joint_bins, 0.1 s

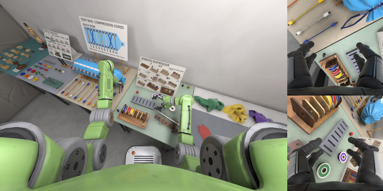R joints 13 -26 50 73 81 -105 -6, 483 -100 117, 30 69 -66, 79 22 58, 68, tips 18 -42 146, 18 42 146, -18 41 146, -18 -42 146. L joints 4 9 47 54 127 135 -108, 585 244 169, 7 5 -100, 60 -80 0, 110, tips 18 63 147, 18 -63 147, -18 -62 147, -18 63 147. Torso joints 808. Base. Head 0 57. Camera 103 0 821, 54 0 -84, 0 -100 0

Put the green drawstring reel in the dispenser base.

131 128 129 126 130 130 136 137 128 128 128 128 128 128 128 128 128 128 128 128 128 128 128 128 128 128 128 223 128 128 128 128 128 128 128 128 128 128 128 128 128 128 128 128 128 128
